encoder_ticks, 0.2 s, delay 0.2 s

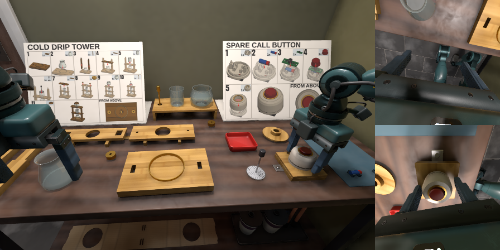R joints -45 123 42 105 -70 77 -68, 438 -325 40, 0 0 -100, -97 -24 0, 72. L joints 103 62 -74 125 -68 109 -112, 330 240 132, 0 0 -100, 0 -100 0, 110. Torso joints 159. Base. Camera 118 -4 366, 83 -4 -56, -4 -100 0
1531,3448,2528,3244,1251,2923,1278,72,3223,2754,1211,3473,1277,3286,771,110,159,0,0,2048

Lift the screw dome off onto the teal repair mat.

1574,3477,2469,3241,1286,2895,1797,72,3227,2752,1214,3469,1282,3290,772,110,155,0,0,2048
